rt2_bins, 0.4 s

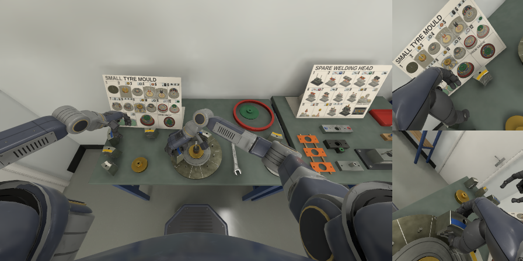R 396 93 89, -2 8 -100, -31 95 8, 34, tips 15 23 124, 24 72 125, 5 72 125, -10 43 56, -22 41 51. L 472 339 173, 0 0 -100, -98 18 0, 54, tips 15 -12 124, 24 -81 125, 6 -82 125, -10 -40 66, -21 -39 59. Base. Head 0 56. Camera 106 3 704, 56 0 -83, 0 -100 0

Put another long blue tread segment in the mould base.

0 129 124 120 129 128 128 204 128 128 128 127 127 128 129 128 128 128 128 128 128 128 128 128 128 128 128 128 128 109 128 128 128 128 128 128 128 128 128 128 128 128 128 128 128 128 128 128 128 128
